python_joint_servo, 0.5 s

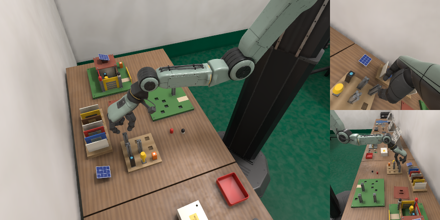R joints 38 20 75 2 -58 -4, 595 -374 931, -1 0 -100, 82 -58 -1, 15, tips 19 32 149, 20 81 150, 8 52 90, -13 49 80. Torso joints 828. Base. Camera 914 95 1675, -52 -41 -75, -63 78 1
arm.servo_j([0.669, 0.344, 1.304, 0.037, -1.011, -0.067])
arm.gripper.move(0.015)
arm.move_thumb(0.019, 0.032, 0.149)
arm.move_index(0.020, 0.081, 0.150)
arm.move_middle(0.008, 0.052, 0.090)
arm.move_ring(-0.013, 0.049, 0.080)
torso.move(0.828)
base.move(0.000, 0.000, 0.000)

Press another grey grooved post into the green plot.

arm.servo_j([0.675, 0.336, 1.289, 0.050, -0.975, -0.074])
arm.move_index(0.020, 0.080, 0.150)
arm.move_middle(0.008, 0.052, 0.089)
arm.move_ring(-0.013, 0.049, 0.079)
